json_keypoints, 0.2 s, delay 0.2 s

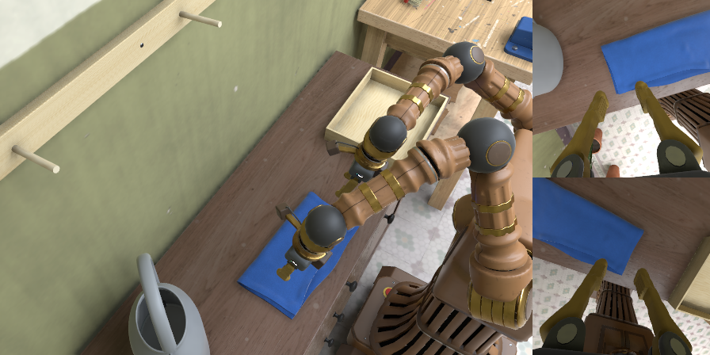R 414 133 178, 25 4 -97, 12 -99 -1, 44. L 420 378 179, 25 -2 -97, -9 -100 0, 44. Camera 237 814 1106, 30 -51 -80, -85 -53 2
{"right": {"points": [384.7, 128.4, 294.6, 410.4, 164.6, 178.6, 418.3, 100.7, 178.2]}, "left": {"points": [389.8, 380.0, 294.8, 417.1, 345.8, 178.6, 422.8, 409.9, 178.8]}}

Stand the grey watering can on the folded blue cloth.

{"right": {"points": [386.8, 69.7, 333.8, 409.4, 114.3, 217.2, 419.5, 32.5, 217.0]}, "left": {"points": [387.2, 449.7, 334.7, 423.4, 406.8, 220.7, 443.1, 487.5, 227.1]}}
